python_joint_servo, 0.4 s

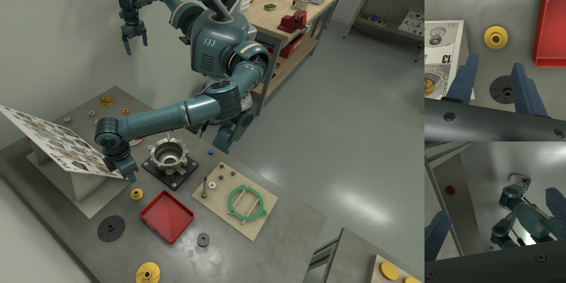R joints 61 102 -48 135 -77 95 -79, 267 -375 181, 0 0 -100, -91 -42 0, 110. L joints 110 34 -124 64 -64 79 27, 580 292 142, -1 -1 -100, -9 100 -1, 38. Torso joints 408. Base. Camera 598 726 777, -40 -49 -77, -82 57 6
right.servo_j([1.062, 1.775, -0.843, 2.359, -1.339, 1.657, -1.372])
right.gripper.move(0.110)
left.servo_j([1.919, 0.600, -2.156, 1.123, -1.125, 1.376, 0.476])
left.gripper.move(0.038)
torso.move(0.408)
base.move(0.000, 0.000, 0.000)

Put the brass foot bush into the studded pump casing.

right.servo_j([1.061, 1.777, -0.845, 2.360, -1.340, 1.655, -1.373])
left.servo_j([1.741, 0.587, -2.170, 1.102, -1.180, 1.206, 0.480])
